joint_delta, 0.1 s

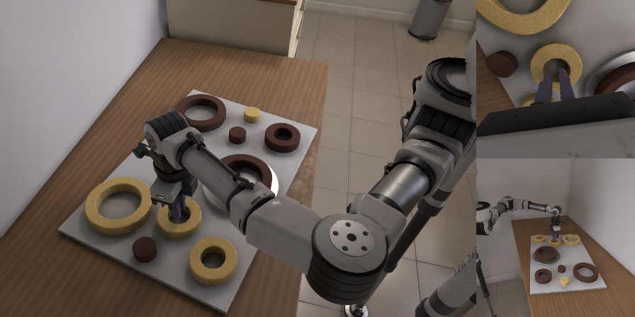R joints -74 92 93 105 -92 -87 -30, 698 185 63, 0 0 -100, 0 -100 0, 14. Torso joints 653. Base. Camera 432 614 732, 21 -66 -72, -94 -33 3

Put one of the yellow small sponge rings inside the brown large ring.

R500499501502503502498500 B500500500
